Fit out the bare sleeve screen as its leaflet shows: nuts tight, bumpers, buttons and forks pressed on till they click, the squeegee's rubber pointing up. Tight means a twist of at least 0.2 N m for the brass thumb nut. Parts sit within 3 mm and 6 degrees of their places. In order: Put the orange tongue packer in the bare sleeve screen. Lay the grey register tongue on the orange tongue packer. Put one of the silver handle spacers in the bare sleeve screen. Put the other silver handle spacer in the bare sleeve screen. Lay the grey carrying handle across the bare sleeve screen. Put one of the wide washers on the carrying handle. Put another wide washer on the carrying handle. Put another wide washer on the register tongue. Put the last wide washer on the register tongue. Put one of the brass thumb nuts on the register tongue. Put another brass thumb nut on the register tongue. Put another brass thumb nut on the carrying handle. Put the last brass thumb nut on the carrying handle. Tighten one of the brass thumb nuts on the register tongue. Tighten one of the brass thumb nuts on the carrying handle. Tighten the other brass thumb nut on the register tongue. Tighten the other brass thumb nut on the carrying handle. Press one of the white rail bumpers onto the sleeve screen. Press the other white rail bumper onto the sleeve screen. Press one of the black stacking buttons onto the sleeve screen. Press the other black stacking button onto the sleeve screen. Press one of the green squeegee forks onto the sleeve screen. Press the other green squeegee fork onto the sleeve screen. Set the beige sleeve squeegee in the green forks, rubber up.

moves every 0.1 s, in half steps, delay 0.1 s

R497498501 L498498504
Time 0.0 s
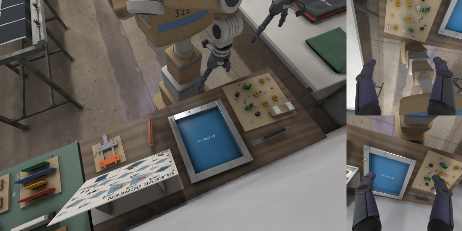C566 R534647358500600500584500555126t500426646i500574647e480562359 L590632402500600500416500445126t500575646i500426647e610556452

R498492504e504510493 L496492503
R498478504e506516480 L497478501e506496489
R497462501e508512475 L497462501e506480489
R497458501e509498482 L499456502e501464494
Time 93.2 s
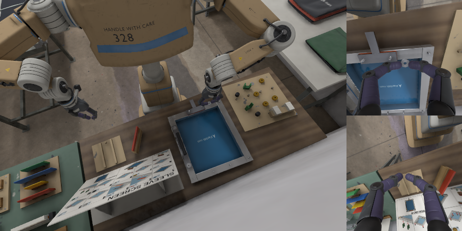C566 R396670329500600500600500500004t500489646i500510646e347588331 L531695353500600500596500526013t500517630i500487630e578612368

L479510498499504502500
L495508502
L499504502
hold
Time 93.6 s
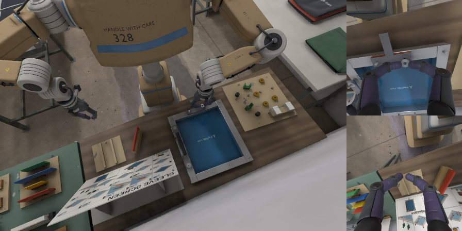C566 R396670329500600500600500500004t500489646i500510646e347588331 L525697351500600500597500522013t500517630i500487630e573614364

hold
hold
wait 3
L500502504
L500506504
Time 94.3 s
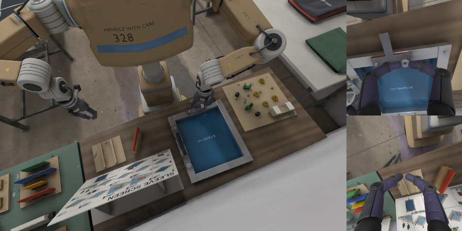C566 R396670329500600500600500500004t500489646i500510646e347588331 L525697351500600500597500522013t500517630i500487630e573615364

L500508504
L501508503
L501508503
L501508503
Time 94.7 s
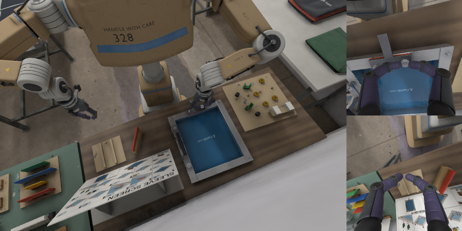C566 R396670329500600500600500500004t500489646i500510646e347588331 L525700352500600500597500522013t500517630i500487630e572616365

L501508503
L499510502
L499506502
L501502503
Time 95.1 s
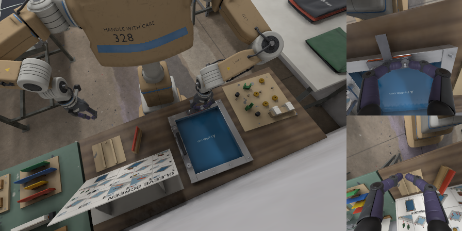C566 R396670329500600500600500500004t500489646i500510646e347588331 L524702352500600500597500522013t500517629i500488630e572617365

L501498503
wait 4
Lt500497499i500504498
Lt500500499i500501500
L501496503t500502500i500498500
Lt500505500i500495500
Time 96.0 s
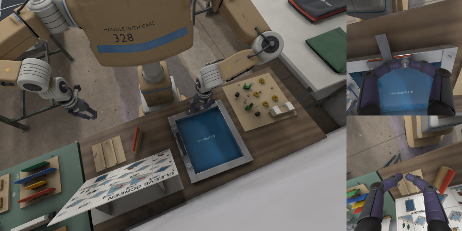C566 R396670329500600500600500500004t500489646i500510646e347588331 L524701352500600500597500522013t500517629i500488630e572617365

Lt500509500i500488500
Lt500506500i500490500
hold
hold
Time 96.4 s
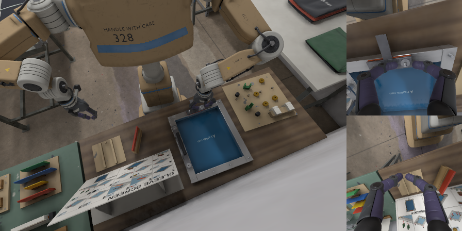C566 R396670329500600500600500500004t500489646i500510646e347588331 L525701352500600500597500522031t500525629i500477630e572617365

hold
hold
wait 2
L501488503
L501472503
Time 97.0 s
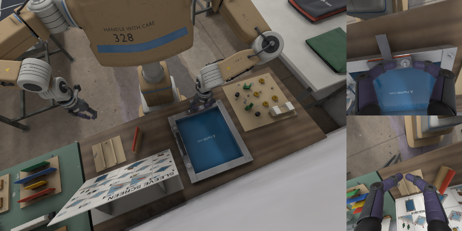C566 R396670329500600500600500500004t500489646i500510646e347588331 L525701352500600500597500522032t500525629i500476630e572617365

L512462506500502500500
L531460518500506500500
L554466530500510500500
L575478541502516501500
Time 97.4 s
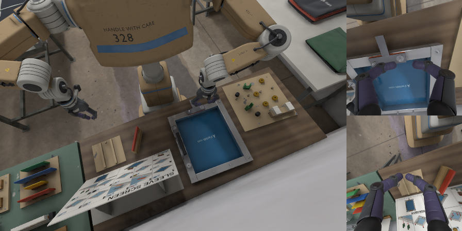C566 R396670329500600500600500500004t500489646i500510646e347588331 L531693355500600500598500518032t500525629i500476630e579611368

L590486547502522501500
L591494550500524500500
L591498550501526498500
L591498550501528498500
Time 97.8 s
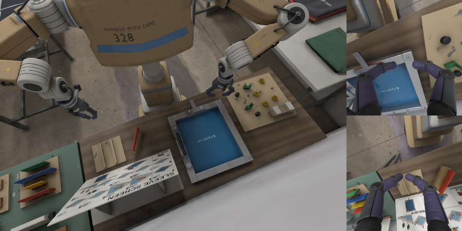C566 R397670329500600500600500500004t500489646i500510646e347588331 L548691364499600500600501503032t500525629i500476630e591607383

L591498550500528500500
L590498549500530500500
L591498550500530500500
L594498549498530499500
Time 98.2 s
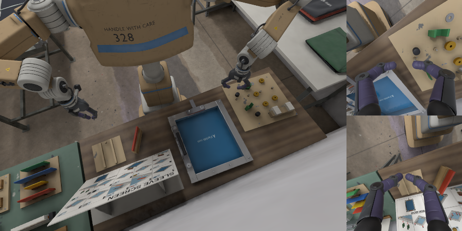C566 R397670329500600500600500500004t500489646i500510646e347588331 L571692376499600500598501479032t500525629i500476630e601599412

L590500549498528499500
L590502549500526500500
L584510546500522500500
L575520541498518499500
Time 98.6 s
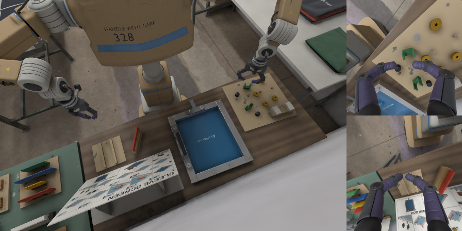C566 R397670329500600500600500500004t500489646i500510646e347588331 L588693384499600500593501463032t500525629i500476630e602593425

L554534530499514497500
L529546517499508497500
L510544507501504498500
L503534504
